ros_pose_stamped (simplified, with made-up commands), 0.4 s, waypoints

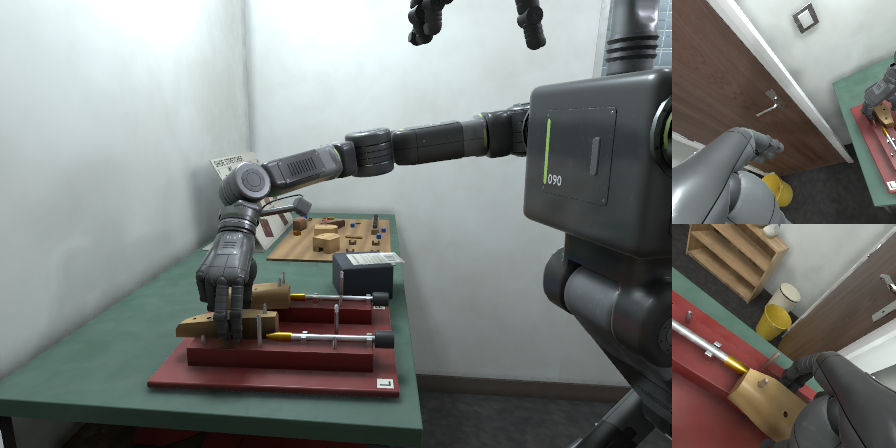R 605 -20 63, 1 -1 -100, 24 97 -1, 57, tips 15 10 124, 24 82 126, 7 82 126, -10 41 61, -21 39 56. L 358 225 444, 0 0 -100, -100 -10 0, 96, tips 15 12 123, 21 -106 124, 4 -106 125, -13 -107 122, -28 -104 102. Base. Camera 553 631 361, -15 -96 -22, -99 15 0
right_pose: {position: {x: 0.6051, y: -0.0201, z: 0.0628}, orientation: {x: 0.121, y: 0.993, z: -0.004, w: 0.004}}
right_gripper: {position: 0.0568}
right_thumb: {thumb_x: 0.0149, thumb_y: 0.0104, thumb_z: 0.1244}
right_index: {index_x: 0.0242, index_y: 0.0822, index_z: 0.1256}
right_middle: {middle_x: 0.0070, middle_y: 0.0822, middle_z: 0.1258}
right_ring: {ring_x: -0.0100, ring_y: 0.0413, ring_z: 0.0612}
right_little: {little_x: -0.0214, little_y: 0.0388, little_z: 0.0555}
left_pose: {position: {x: 0.3583, y: 0.2253, z: 0.4437}, orientation: {x: 0.741, y: -0.671, z: 0.000, w: 0.002}}
left_gripper: {position: 0.0960}
left_thumb: {thumb_x: 0.0151, thumb_y: 0.0120, thumb_z: 0.1231}
left_index: {index_x: 0.0211, index_y: -0.1057, index_z: 0.1242}
left_middle: {middle_x: 0.0040, middle_y: -0.1062, middle_z: 0.1253}
left_ring: {ring_x: -0.0125, ring_y: -0.1069, ring_z: 0.1215}
left_little: {little_x: -0.0281, little_y: -0.1044, little_z: 0.1022}
base: {forward: 0.0000, left: 0.0000, turn_left: 0.000}

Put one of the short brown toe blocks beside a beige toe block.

right_pose: {position: {x: 0.6061, y: -0.0202, z: 0.0796}, orientation: {x: 0.121, y: 0.993, z: -0.004, w: 0.004}}
right_gripper: {position: 0.0565}
right_thumb: {thumb_x: 0.0149, thumb_y: 0.0114, thumb_z: 0.1244}
right_index: {index_x: 0.0242, index_y: 0.0828, index_z: 0.1256}
right_middle: {middle_x: 0.0070, middle_y: 0.0824, middle_z: 0.1258}
right_ring: {ring_x: -0.0100, ring_y: 0.0406, ring_z: 0.0654}
right_little: {little_x: -0.0214, little_y: 0.0391, little_z: 0.0591}
left_pose: {position: {x: 0.3583, y: 0.2252, z: 0.4437}, orientation: {x: 0.741, y: -0.671, z: 0.000, w: 0.002}}
